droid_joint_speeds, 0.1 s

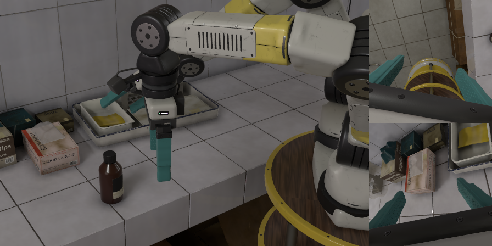R joints -61 41 -56 117 -3 -6 72, 703 -57 188, 75 -13 -65, -52 -72 -46, 100. L joints 80 34 90 99 137 -85 -144, 501 343 290, 0 -1 -100, 34 -94 1, 100. Camera 313 1186 841, 14 -87 -48, -98 -17 2

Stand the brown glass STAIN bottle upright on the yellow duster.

[-0.08, -0.06, 0.03, 0.20, -0.31, -0.37, -0.34, 0.09, 0.00, 0.00, 0.00, 0.00, 0.00, 0.00, 0.00, 0.09]
